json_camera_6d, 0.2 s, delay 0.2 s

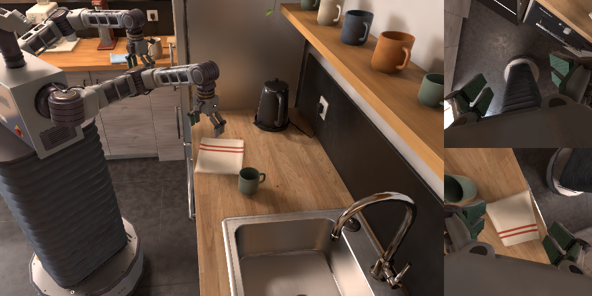R -59 -74 1227, -1 79 61, -78 -39 49, 112. L -378 -365 1488, -1 79 61, 78 39 -49, 112. Camera 898, 1 -79 -61
{"right": {"position": [-0.059, -0.074, 1.227], "rotation": [-0.625, 0.471, -0.623, -0.780, -0.387, 0.491], "gripper": 0.112}, "left": {"position": [-0.378, -0.365, 1.488], "rotation": [0.625, -0.471, 0.622, 0.780, 0.387, -0.491], "gripper": 0.112}}

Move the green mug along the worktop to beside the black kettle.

{"right": {"position": [-0.045, -0.061, 1.220], "rotation": [-0.697, 0.463, -0.548, -0.716, -0.415, 0.561], "gripper": 0.112}, "left": {"position": [-0.379, -0.365, 1.488], "rotation": [0.625, -0.471, 0.622, 0.780, 0.387, -0.491], "gripper": 0.112}}
